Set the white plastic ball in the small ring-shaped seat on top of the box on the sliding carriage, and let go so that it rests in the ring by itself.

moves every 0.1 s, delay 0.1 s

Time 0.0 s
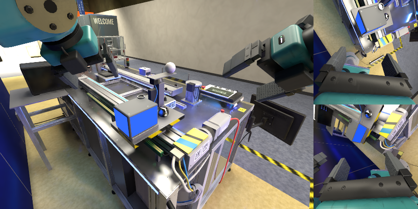C528 R549524324458566562585552502094 L464525336510582556595476519094

hold
R499501504
R498501509500501498500
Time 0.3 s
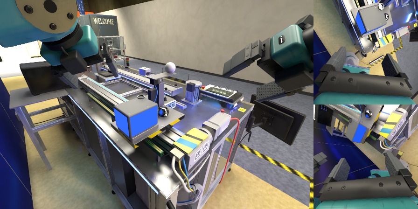C528 R549524324458566562585552502094 L464525336510582556595476518094

R497502518499502496500
R496504527499502495500
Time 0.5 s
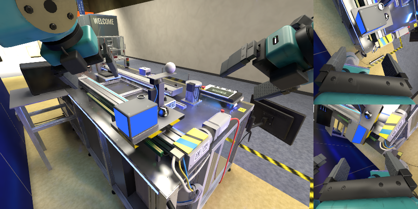C528 R549525327460567563586551501094 L464525336510582556595476518094

R494505537500502494500
R492505542500502493500
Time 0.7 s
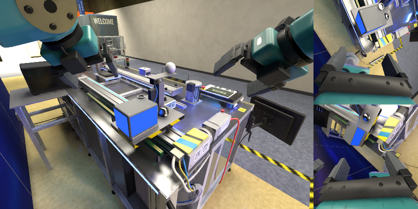C528 R548526334463569563588547500094 L464525336510582556595476519094

R491505547500501492500
R491506548500500493500
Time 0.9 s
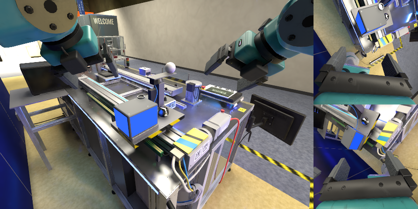C528 R545527343468571563591542499094 L464525336510582556595476519094

R491506548501500493500
R491505547501500493500
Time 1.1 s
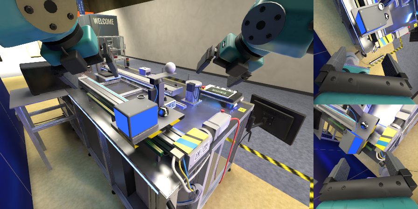C528 R543528354472573563593537499094 L464525336510582556595476519094

R491505548502500494500
R491505548502500494500
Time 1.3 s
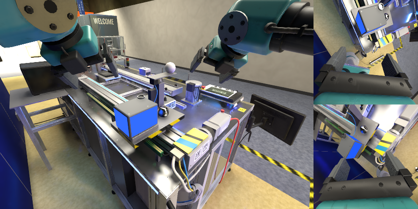C528 R541529364475574563595533499094 L464525336510582556595476519094

R491505546503499494500
R491504543503499495500
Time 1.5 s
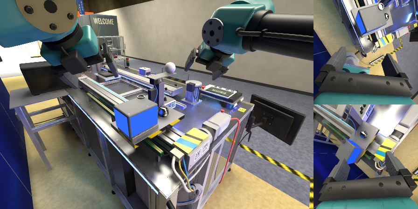C528 R539531375478574564596528500094 L464525336510582556595476519094

R493503538503499496500
R494503531502499496500
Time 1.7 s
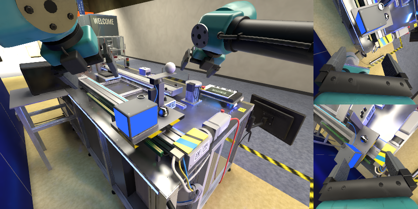C528 R537532384480573565597525502094 L464525336510582556595476519094

R496502523502500497500
R497502515
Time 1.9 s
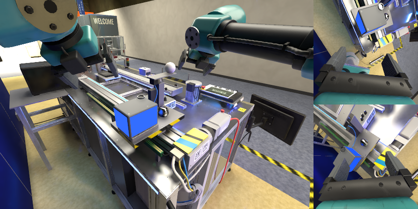C528 R536532390482573566598522503094 L464525336510582556595476519094

R499501507
R499500503501500500500
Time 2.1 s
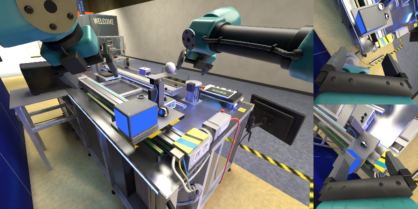C528 R535533393482572567598521503094 L464525336510582556595476519094

hold
hold
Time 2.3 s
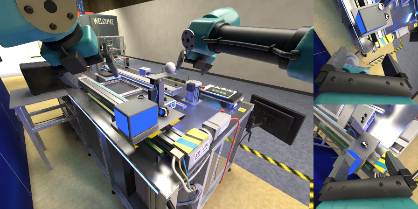C528 R535532393482572567598521503094 L464525336510582556595476519094

R500500501
R499501506500500499500
R498503513501499498500
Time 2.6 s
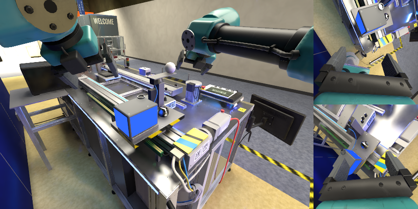C528 R535532393482572567598521503094 L464525336510582556595476519094

R495504524502499497500
R494504534503499496500
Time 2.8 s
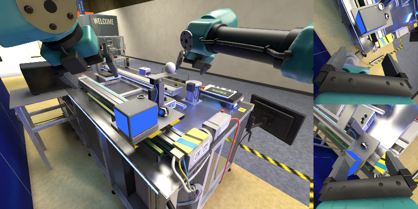C528 R534533396483572567598520504094 L464525336510582556595476519094

R492505543503499495500
R491505548505499495500
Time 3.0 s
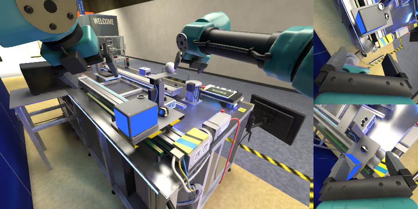C528 R533534403484571569598517505094 L464525336510582556595476519094

R490507550506499496500
R492506551506499496500
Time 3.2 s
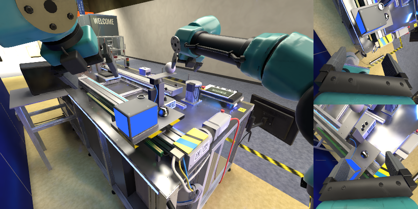C528 R531535414486569571599513506094 L464525336510582556595476519094

R491506551507499495500
R491507550508499495500
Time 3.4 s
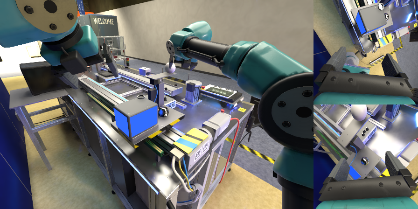C528 R529536425488567574599510508094 L464525336510582556595476519094

R492507549508500496500
R493507547508500496500
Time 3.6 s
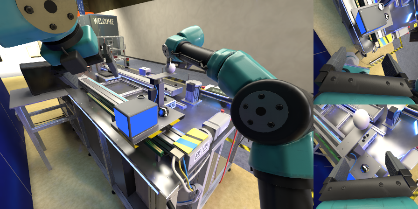C528 R526538436489563577599506509094 L464525336510582556595476519094

R495506539508500497500
R497504530507501498500
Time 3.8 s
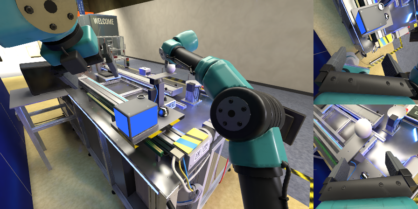C528 R525540446491559580600503509094 L464525336510582556595476519094

R498502520505501499500
R497502512503500499500
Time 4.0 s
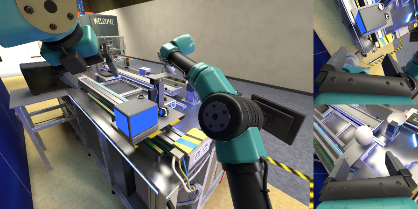C528 R524541453492555583600501509094 L464525336510582556595476519094

R499500505
hold
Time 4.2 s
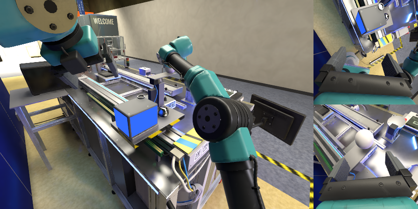C528 R523541456493553584600500509094 L464525336510582556595476519094

hold
hold
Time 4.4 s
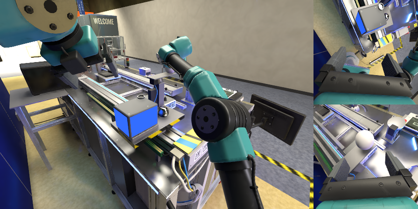C528 R523541456493553585600500509094 L464525336510582556595476519094

R500503506502500500500
R499507513504500500500
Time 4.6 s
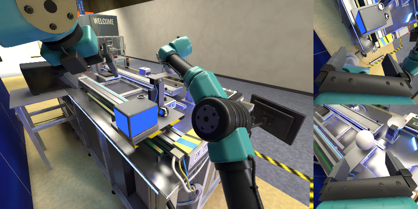C528 R523541456493552585600500509094 L464525336510582556595476518094

R499512521506500500500
R498514528509500500500
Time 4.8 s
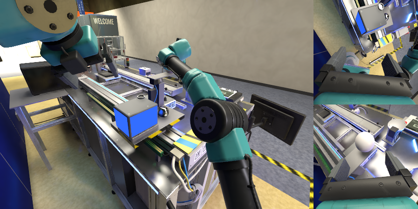C528 R523543460493549587600499509094 L464525336510582556595476519094

R498517533512500500500
R497514534513500500500
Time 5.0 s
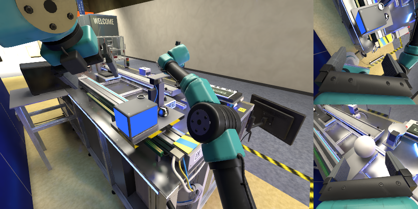C528 R522547466493543590600499509094 L464525336510582556595476519094

R498511532513500501500
R497509527512500502500
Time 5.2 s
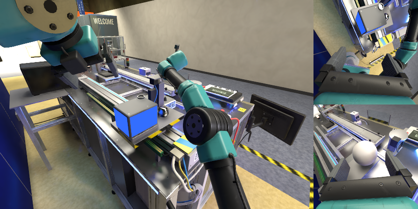C528 R522550474492534594600499509094 L464525336510582556595476519094

R500504520511500502500
R499503515508500501500
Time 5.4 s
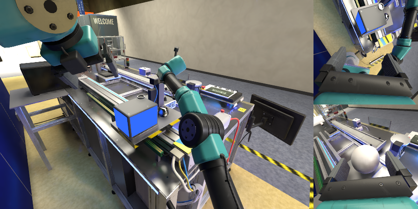C528 R521551479492526596600500509094 L464525336510582556595476519094

R500501509506500500500
R499501505504500500500
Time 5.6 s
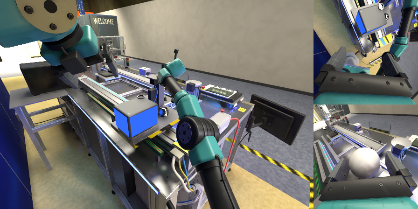C528 R521552481492521597600500509094 L464525336510582556595476519094

R501499502
hold
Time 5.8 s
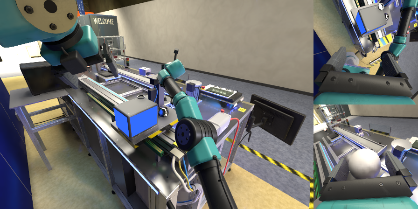C528 R521552482492518598600500508094 L464525336510582556595476519094

hold
R500500500500500500461
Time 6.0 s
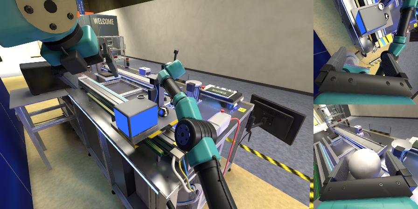C528 R521552482492518598600500508094 L464525336510582556595476518094

hold
hold
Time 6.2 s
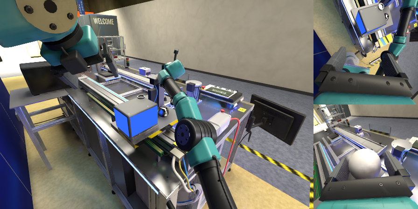C528 R521552482492518598600500508085 L464525336510582556595476518094

hold
hold
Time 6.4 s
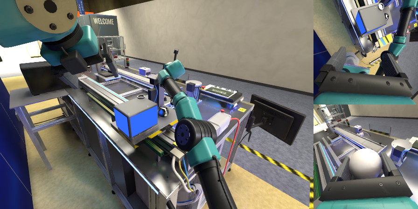C528 R521552482492518598600500508071 L464525336510582556595476518094

hold
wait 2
R499495497
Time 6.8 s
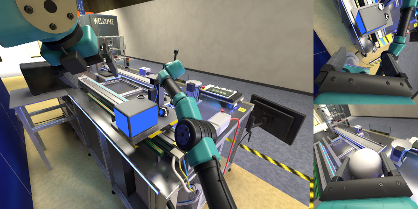C528 R521552482492518598600500508071 L464525336510582556595476518094

R497489493499498501500
R494486486496496500500
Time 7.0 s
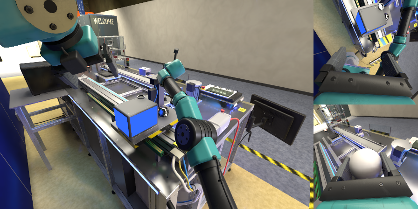C528 R521550482491519598600500509071 L464525336510582556595476519094

R491486480494495499500
R486488472492494498500
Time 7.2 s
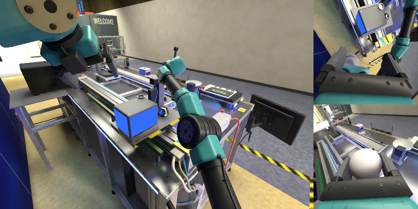C528 R519547478488522597599500512071 L464525336510582556595476518094

R483492465491492498500
R477494459491491498500
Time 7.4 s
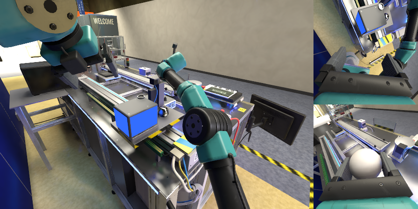C528 R516545472484528595599499517071 L464525336510582556595476518094

R474498456490490498500
R471501455490490498500
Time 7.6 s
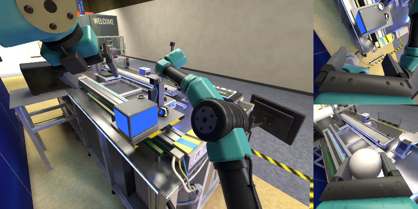C528 R511544462478534591597499524071 L464525336510582556595475518094

R471503455492490498500
R469506455492490498500
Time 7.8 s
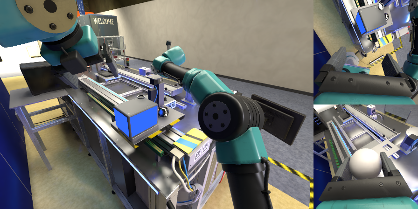C528 R505544452472540587595499531071 L464525336510582556595475518094

R469507457492491498500
R469510458493491498500
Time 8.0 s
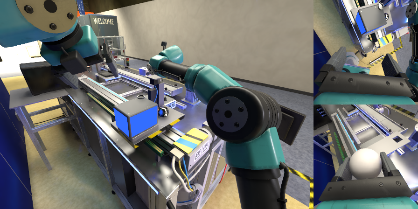C528 R498546442466546582593500538071 L464525336510582556595475518094

R469513459493491497500
R471516462493491497500
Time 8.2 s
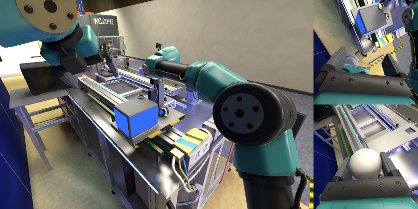C528 R492548433462550578590500544071 L464525336510582556595476518094

R472519465494492497500
R478521472494494497500
